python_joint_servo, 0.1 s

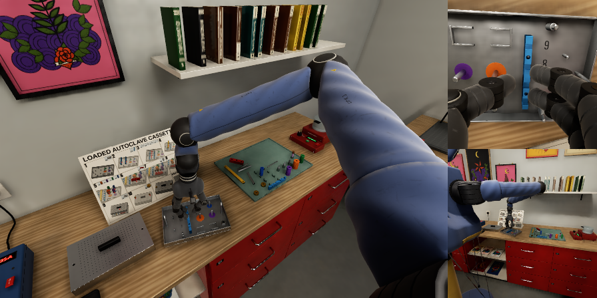R joints 99 36 -114 117 -67 -2 88, 660 -133 81, 1 6 -100, 16 98 6, 15, tips 0 -19 177, 15 18 178, -15 18 178. Torso joints 785. Base. Camera 138 -42 756, 73 -34 -59, -42 -91 0
arm.servo_j([1.723, 0.633, -1.984, 2.034, -1.164, -0.037, 1.530])
arm.gripper.move(0.015)
arm.move_thumb(0.000, -0.019, 0.177)
arm.move_index(0.015, 0.018, 0.178)
arm.move_middle(-0.015, 0.018, 0.178)
torso.move(0.785)
base.move(0.000, 0.000, 0.000)

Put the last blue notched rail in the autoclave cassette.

arm.servo_j([1.771, 0.728, -1.983, 2.058, -1.192, 0.001, 1.576])
arm.gripper.move(0.020)
arm.move_thumb(0.000, -0.022, 0.177)
arm.move_index(0.015, 0.021, 0.178)
arm.move_middle(-0.015, 0.021, 0.178)
